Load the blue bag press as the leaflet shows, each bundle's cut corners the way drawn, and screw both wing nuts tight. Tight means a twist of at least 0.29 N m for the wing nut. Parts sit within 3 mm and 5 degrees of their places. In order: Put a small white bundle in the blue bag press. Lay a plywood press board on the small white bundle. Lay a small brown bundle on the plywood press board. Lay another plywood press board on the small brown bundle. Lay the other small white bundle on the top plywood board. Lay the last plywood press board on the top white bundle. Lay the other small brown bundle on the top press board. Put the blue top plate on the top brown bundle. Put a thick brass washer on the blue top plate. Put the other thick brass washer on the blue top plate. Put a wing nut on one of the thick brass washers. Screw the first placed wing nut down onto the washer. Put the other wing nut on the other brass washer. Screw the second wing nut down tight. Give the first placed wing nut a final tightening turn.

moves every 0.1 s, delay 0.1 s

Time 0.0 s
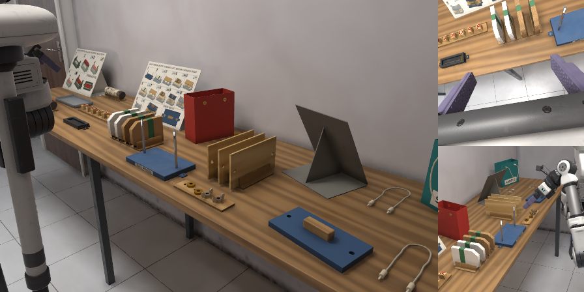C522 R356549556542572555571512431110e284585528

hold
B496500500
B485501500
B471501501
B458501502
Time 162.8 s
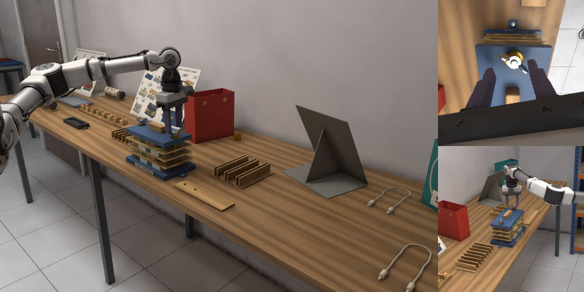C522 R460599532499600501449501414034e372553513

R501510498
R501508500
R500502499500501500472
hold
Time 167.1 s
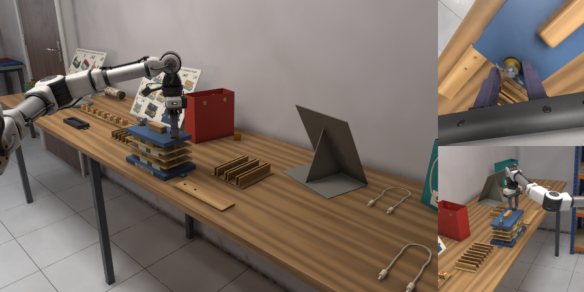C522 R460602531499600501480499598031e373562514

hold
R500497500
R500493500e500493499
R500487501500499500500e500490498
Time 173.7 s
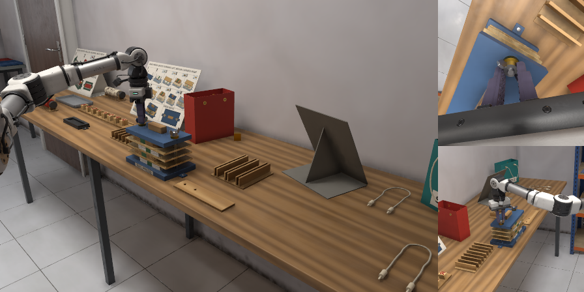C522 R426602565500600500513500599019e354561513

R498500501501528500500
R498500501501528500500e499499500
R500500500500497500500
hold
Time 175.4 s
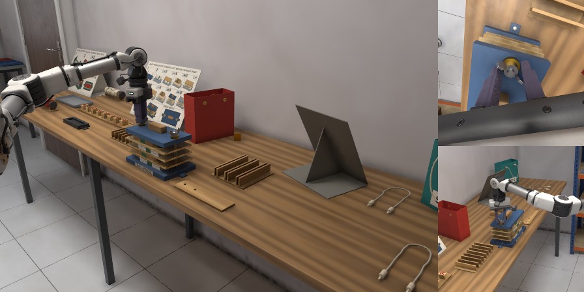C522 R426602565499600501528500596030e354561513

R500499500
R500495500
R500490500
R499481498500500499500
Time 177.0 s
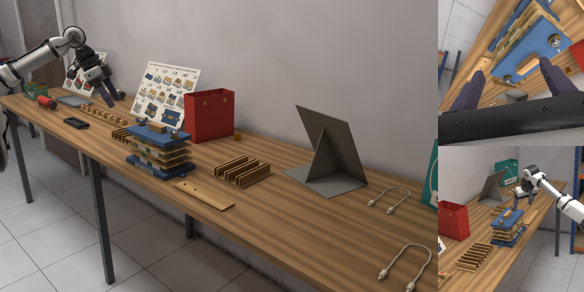C522 R412578538542591503494499600080e315567499

hold
R500500500500500500500
hold
hold
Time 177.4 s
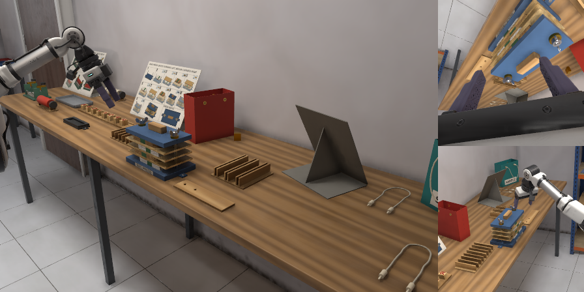C522 R412578538542590503494499600080e315567499

hold
hold
hold
hold
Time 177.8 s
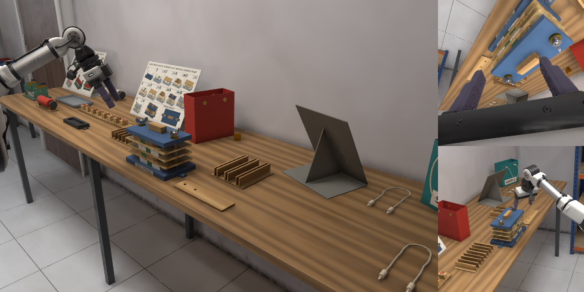C522 R412578538542590503494499600080e315567499

hold
hold
hold
hold
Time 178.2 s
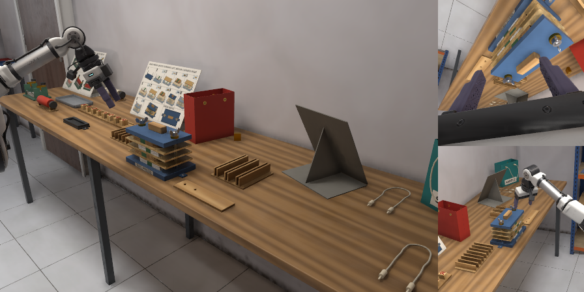C522 R412578538542590503494499600080e315567499

done
